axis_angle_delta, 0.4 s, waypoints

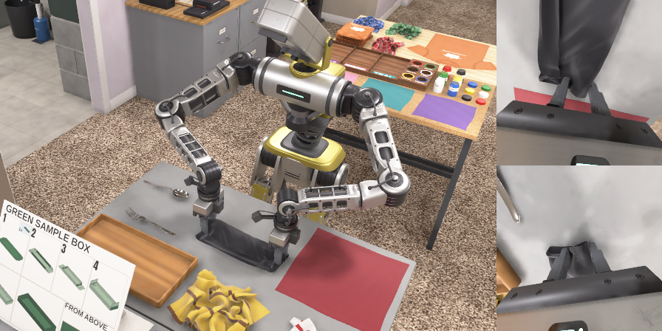R 445 -96 833, 1 0 -100, -100 -6 -1, 39. L 433 158 833, 1 0 -100, -100 -6 -1, 37. Base. Camera 1433 566 1952, -71 -38 -59, -50 86 5

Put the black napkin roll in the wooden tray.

right position: -0.1 -0.1 -0.3; rotation: 0.14 0.99 0.00 1.0; gripper: 2.9
left position: -0.1 0.0 -0.3; rotation: 0.14 0.99 0.00 0.5; gripper: 2.6
base: 0.0 0.0 0.0
